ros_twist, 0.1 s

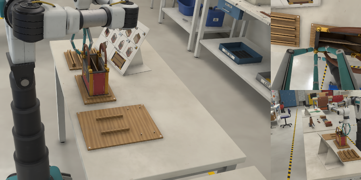R 339 228 161, 0 0 -100, -50 -86 0, 19, tips 0 -16 199, 15 8 199, -13 7 199. Base. Camera -138 -1256 909, 41 75 -53, 90 -43 8

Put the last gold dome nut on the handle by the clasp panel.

twist: {linear: {x: 0.000, y: 0.000, z: 0.000}, angular: {x: -0.02, y: -0.04, z: 1.85}}
gripper: {position: 0.028}
thumb: {thumb_x: 0.000, thumb_y: 0.000, thumb_z: 0.000}
index: {index_x: 0.000, index_y: 0.000, index_z: 0.000}
middle: {middle_x: 0.000, middle_y: 0.000, middle_z: 0.000}
cmd_vel: {linear: {x: 0.000, y: 0.000}, angular: {z: 0.00}}
